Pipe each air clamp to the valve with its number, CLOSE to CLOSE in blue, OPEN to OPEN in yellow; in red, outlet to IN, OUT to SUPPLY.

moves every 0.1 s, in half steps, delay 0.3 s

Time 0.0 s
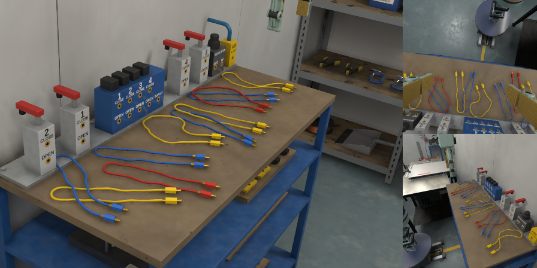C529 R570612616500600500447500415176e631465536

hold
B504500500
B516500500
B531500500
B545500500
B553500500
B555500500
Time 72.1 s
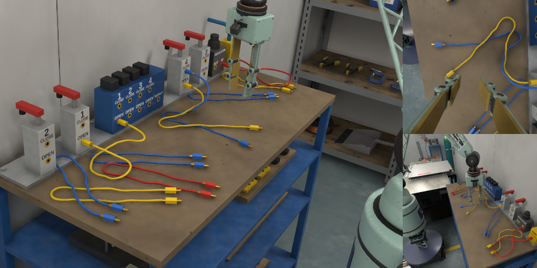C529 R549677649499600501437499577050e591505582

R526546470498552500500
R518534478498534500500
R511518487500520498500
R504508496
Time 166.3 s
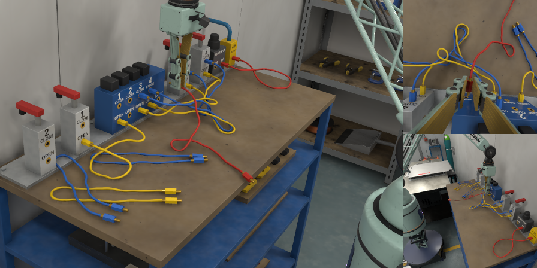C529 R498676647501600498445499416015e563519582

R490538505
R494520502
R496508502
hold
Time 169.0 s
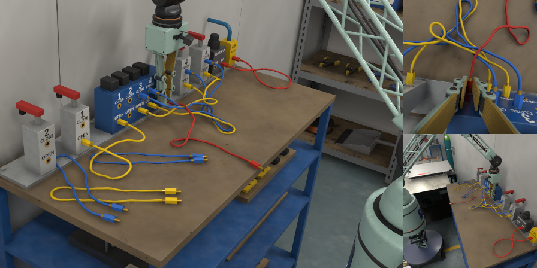C529 R488692654501600499448500415015e552534590

R502500498498500498510
R502500498500500500509
hold
hold
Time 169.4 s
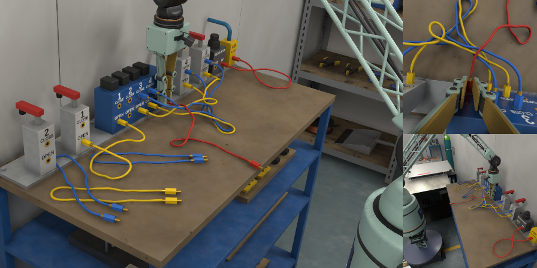C529 R488692654500600500447500415015e553532590

hold
hold
R500498500
R502492498
R504482498
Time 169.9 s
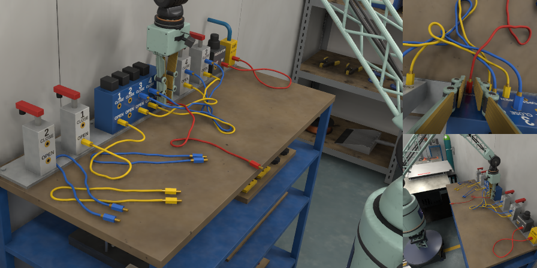C529 R489692653500600500447500415025e553532590

R511462493500502500500
R521442486500506500500
R536424475498512500500
R547416466498522500500
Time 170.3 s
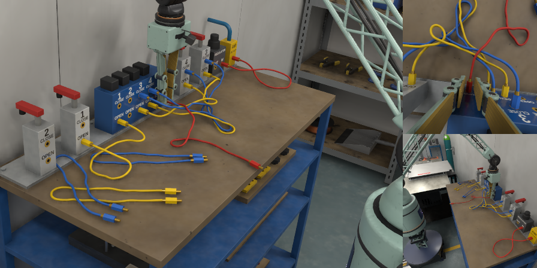C529 R489690653500600500447500415025e554531589

R557430455498540498500
R562450445498558498525
R559480439498572498500
R557498437498580498500
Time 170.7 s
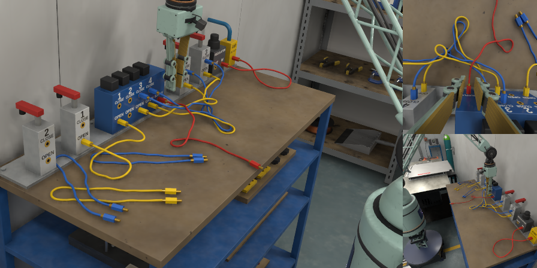C529 R497674648499600501437500422025e562520582

R553508438496582496500
R555510439496582496500
R555510439496582498500
R553510438498582498500
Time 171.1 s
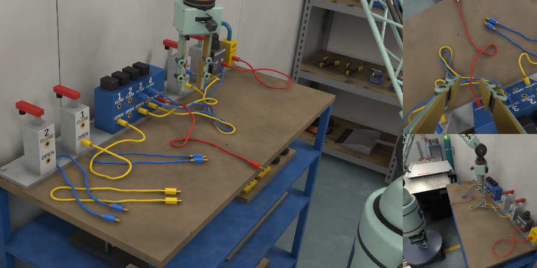C529 R510670635498600501406499465050e572508572

R553510438498582498500
R551510440496582498500
R553510440496582498500
R553510440496582498500
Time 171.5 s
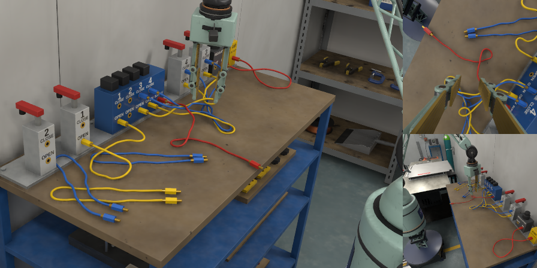C529 R521673622499600501403499525050e578502565

R553510438498582498500
R553510440498582498500
R551510438496582498500
R551512440496580498500
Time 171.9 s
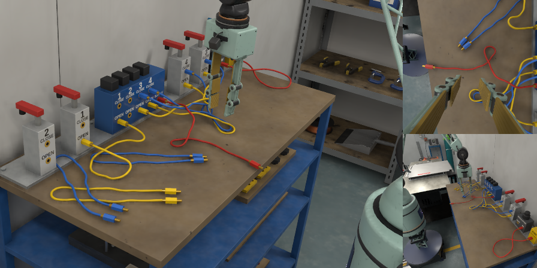C529 R532675610499600501434498576050e584497559

R551516440498580498500
R551526440498580498500
R549538442498580498500
R542548452496570498500
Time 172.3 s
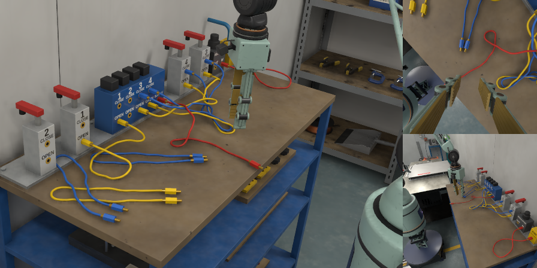C529 R544677597499600501489499599050e589493553

R533550461496556498500
R524540476498538498500
R515526485498522498500
R505512494
